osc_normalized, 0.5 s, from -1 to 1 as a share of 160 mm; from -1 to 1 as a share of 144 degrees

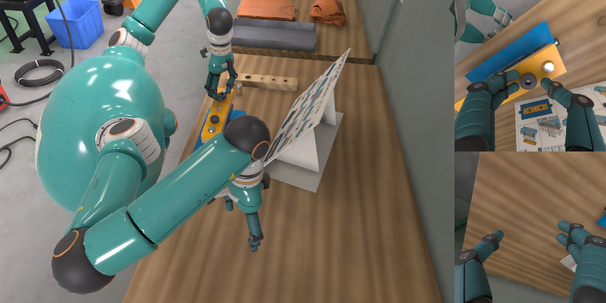R 285 -464 213, 0 -1 -100, -11 99 -1, 86, tips 0 -52 145, 12 51 147, -12 51 147. L 353 42 179, 2 1 -100, 84 54 2, 34, tips 0 26 145, 12 -25 147, -12 -25 147. Base. Camera 178 -807 784, 15 69 -71, 97 -23 -1

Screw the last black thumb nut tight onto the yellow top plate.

[0.000, 0.000, 0.000, 0.000, 0.000, 0.000, -0.37, 0.000, 0.000, 0.000, 0.000, 0.000, 0.000, 0.000, 0.000, 0.000, -0.004, 0.001, -0.013, 0.000, 0.000, 0.215, 0.47, 0.000, 0.000, 0.000, 0.000, 0.000, 0.000, 0.000, 0.000, 0.000, 0.000, 0.000, 0.000]
